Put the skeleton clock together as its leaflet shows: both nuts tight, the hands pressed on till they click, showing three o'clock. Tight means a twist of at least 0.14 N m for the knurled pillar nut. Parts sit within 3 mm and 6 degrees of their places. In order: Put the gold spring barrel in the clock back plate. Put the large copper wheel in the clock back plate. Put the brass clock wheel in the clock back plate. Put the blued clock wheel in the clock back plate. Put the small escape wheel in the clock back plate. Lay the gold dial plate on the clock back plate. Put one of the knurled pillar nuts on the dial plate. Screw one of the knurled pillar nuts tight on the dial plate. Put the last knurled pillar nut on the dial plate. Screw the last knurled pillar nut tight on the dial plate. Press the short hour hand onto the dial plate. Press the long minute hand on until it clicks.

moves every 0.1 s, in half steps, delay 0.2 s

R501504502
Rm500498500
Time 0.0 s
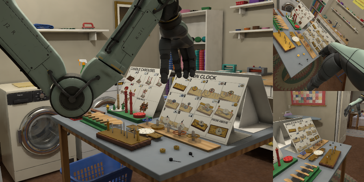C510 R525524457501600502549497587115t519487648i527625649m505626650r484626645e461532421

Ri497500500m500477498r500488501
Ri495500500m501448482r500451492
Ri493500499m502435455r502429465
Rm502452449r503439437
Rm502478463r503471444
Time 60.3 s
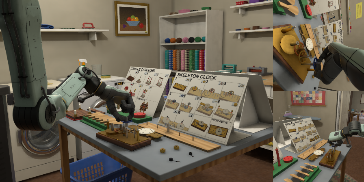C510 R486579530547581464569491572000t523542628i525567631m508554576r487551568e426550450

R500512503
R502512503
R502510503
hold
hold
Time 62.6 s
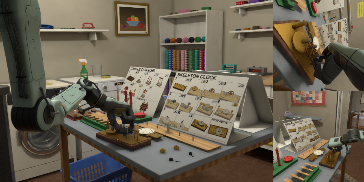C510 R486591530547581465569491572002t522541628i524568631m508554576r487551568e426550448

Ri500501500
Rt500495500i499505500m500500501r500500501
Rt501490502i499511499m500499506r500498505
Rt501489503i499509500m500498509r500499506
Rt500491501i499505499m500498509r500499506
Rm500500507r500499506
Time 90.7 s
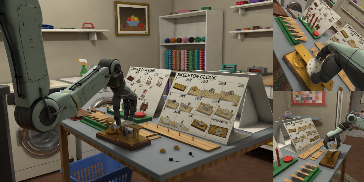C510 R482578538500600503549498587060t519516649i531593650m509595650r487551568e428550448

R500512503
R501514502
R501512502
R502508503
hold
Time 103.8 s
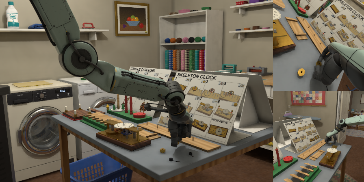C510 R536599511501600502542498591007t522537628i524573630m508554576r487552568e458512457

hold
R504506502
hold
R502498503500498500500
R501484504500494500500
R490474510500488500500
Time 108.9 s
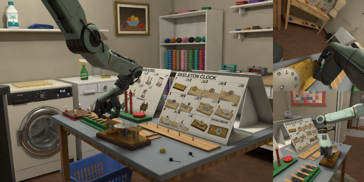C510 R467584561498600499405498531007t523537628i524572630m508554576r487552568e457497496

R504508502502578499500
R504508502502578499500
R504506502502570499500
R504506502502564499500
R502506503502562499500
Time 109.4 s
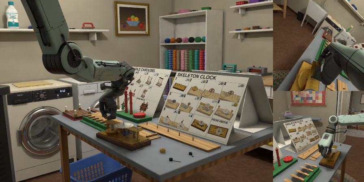C510 R466584559498600501450498587007t523538628i524572630m508554576r487552568e444512473

R502506503502558499500
R503506500502550499500
R503508500502548499500
R501508502500548497500
R501508502499546498500
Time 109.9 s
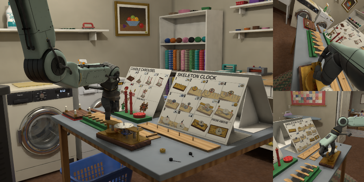C510 R465584559499600502503498600007t523538628i524572630m508554576r487552568e434516460

R501506502500546500500
R501506502500546500500
R501506504499544498500
R501506504499546498500
R500504503500548500500
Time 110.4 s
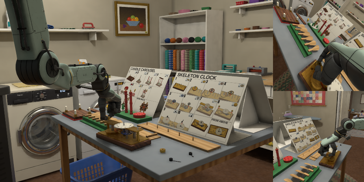C510 R463585559500600502547498588007t523538628i524572630m508554576r487552568e430517456

R501504502500550500500
R501504502499552498500
R500504503499552498500
R500506503499556498500
R500506503500564500500
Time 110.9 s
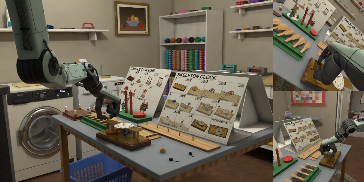C510 R462584560501600502583498556007t523538628i524572630m508554576r487552568e428517460

R500506503498568501500
R500506503497574500500
R498506504497580500500
R498506504498582501500
R498508507497582502500
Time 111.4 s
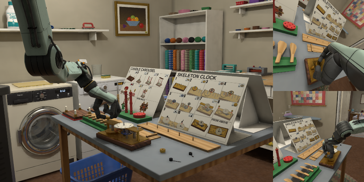C510 R462584562503600502600497494007t523537628i524572630m508554576r487552568e428513475

R499508508497580502500
R499508511497574502500
R500510513497566502500
R502508512498546501500
hold
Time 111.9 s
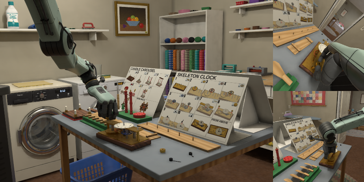C510 R462585564503600500569498427007t522537628i524572630m508554576r487552568e431499503

R502510512498504504500
R502510512
Rt502507497
Rt501504499i501496499
Rt499500500i500499500
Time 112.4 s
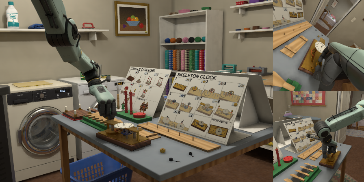C510 R463584564502600499557498418007t522538628i524572630m508554576r487552568e434491512

Rt499499500i500501500
hold
Rt500499499i500501499
Rt500498499i500501499
Rt500494500i499506499m500500501r500499501
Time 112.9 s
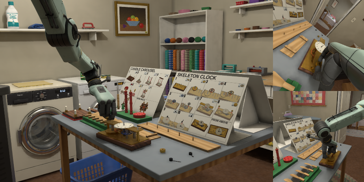C510 R463584564502600499558498418009t522536629i524574631m508554576r487552568e434491512

Ri499507500m500499506r500498505
Rt500497500i499505500m500498509r500499506
Rt500501500m500498509r500499506
R503512510500484500500m500500507r500499506
R503510507499458498500m500501505r500498505
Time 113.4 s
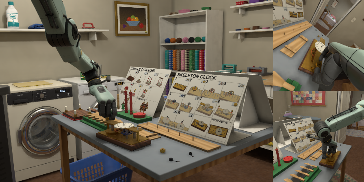C510 R463584564502600499558498418017t522530628i523581630m508552583r487550573e434491512

R501508502499438498500r500499504
R501506502500426500500
R503504500500422500500
R504506502502418499500r500500501
R505508503502416499500
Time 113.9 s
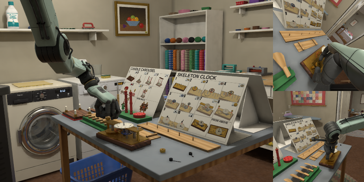C510 R461584563502600499590498457016t522532628i523581630m508553589r487549579e430504495

R504506505502420499500
R502504503503426500500
R502506503501432502500
R504506505502436499500
R504506505503442500500
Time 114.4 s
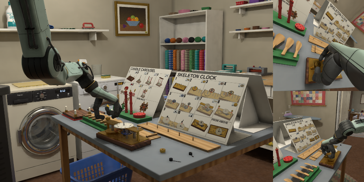C510 R462584560502600500595498530016t522532628i523581630m508553589r487549580e428515469

R504506505501448502500
R502504506501448502500
R501504504503450500500
R501506504501452502500
R502506506500454500500
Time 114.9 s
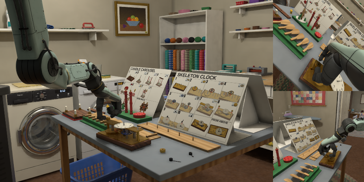C510 R463584559501600501566498575016t522532628i523581630m508553589r487549580e429517458

R502506506500454500500
R502506503501454502500
R504504505501454502500
R502504506501454502500
R502506506501454502500
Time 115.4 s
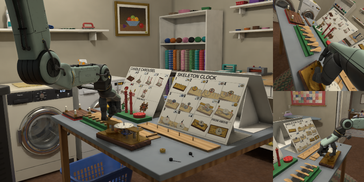C510 R464585559500600502527498596016t522532628i523581630m508553589r487549580e430517457

R502506503500452500500
R502506503498450501500
R501506504498446501500
R502506506498440501500
R502506506498436501500
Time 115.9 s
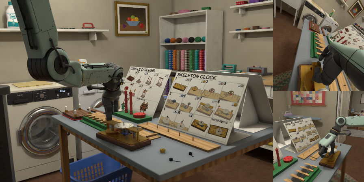C510 R465585559499600502480498598016t522532628i523581630m508553589r487549580e436516463

R501506504498430501500
R501508504498424501500
R502508506498422501500
R503508507497422500500
R503508510497424500500
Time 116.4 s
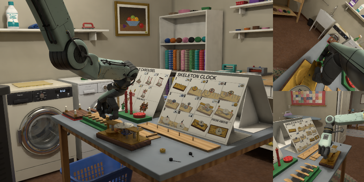C510 R467585560498600502423498564016t522532628i523581630m508553589r487549580e447509478

R503510510497436500500
R503510510497454500500
R505508509497474500500
R505508509
hold
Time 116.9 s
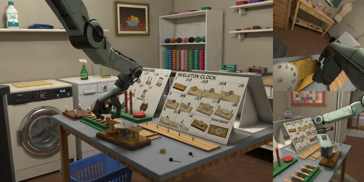C510 R467585562498600500401498511016t522532628i523581630m508553589r487549580e458494501

hold
hold
R506512511t500504500i500496500
R506514511t500505500
Ri500495500
Ri500495500
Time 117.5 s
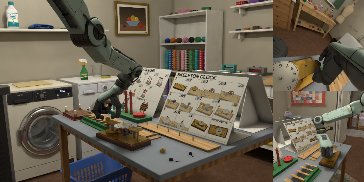C510 R467585562499600500400499509015t522533628i523580630m508553589r487549580e459492503

Rt500497500
Ri500495500
Rt500500499i500499499r500500499
Rt501505498i501496497m500500497r500500497
Rt501508497i501494496m500500496r500500496
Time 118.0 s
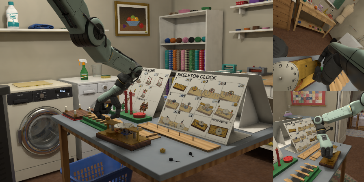C510 R467585562498600500400499509010t522534629i524574631m508553589r487549580e459492503

Ri501494497
Rt501507498i501493498m500500496r500500497
Rm500500496r500500497
Rm500500496r500500497
Ri501492497m500500496r500500497
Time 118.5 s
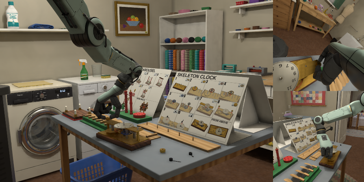C510 R467585562499600500400499509007t522538628i524573630m508553584r487549575e459492503

R506510511501510502500m500500496r500501497
R506510508500526503500
R507510505498546501500m500500497r500501497
R505508503500564500500
R504506502500574500500m500501498r500501498
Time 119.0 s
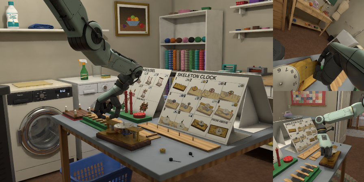C510 R467585562498600499403498523006t522538628i524573630m508553578r487550571e458495499

R504508502500580500500
R504508502502582499500r500502499
R503506500503576500500
R503508500503568500500
R503508500502564499500
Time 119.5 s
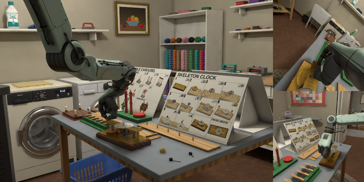C510 R466585560498600500443499582007t522537628i524573630m508554576r487551568e446511476

R503508500502562499500
R501508502502556499500
R500508500500548500500
R501508502500546500500
R501508502499546498500
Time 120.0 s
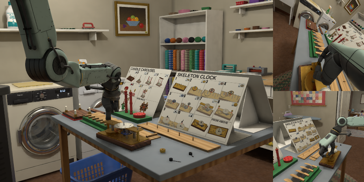C510 R465585559499600502497498600007t522537628i524573630m508554576r487552568e435516462

R500508500499546498500
R500508500502548499500
R500508500502546499500
R498508501499546498500
R498508501499548498500
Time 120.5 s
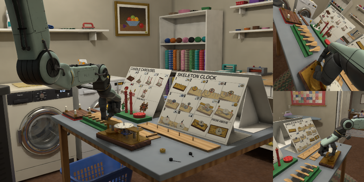C510 R464585559500600503541498591007t522538628i524573630m508554576r487552568e430517456

R498508501500548500500
R500508503500550500500
R500508503499550498500
R498508504499552498500
R498508504499558498500
